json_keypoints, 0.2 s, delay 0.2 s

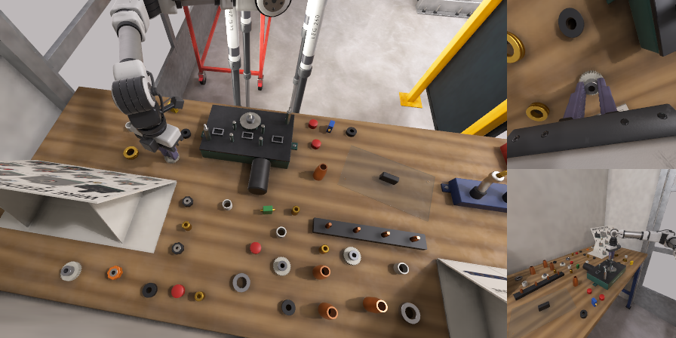R 703 -221 25, 1 1 -100, 26 97 1, 20. Base. Camera 1002 66 609, -44 -7 -90, -16 99 0
{"arm": {"points": [701.3, -221.8, 145.3, 697.5, -240.3, 25.1, 707.9, -201.4, 25.6]}, "base": [0.0, 0.0, 0.000]}

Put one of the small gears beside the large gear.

{"arm": {"points": [646.2, -219.5, 186.7, 642.9, -234.2, 66.6, 651.0, -204.0, 66.8]}}
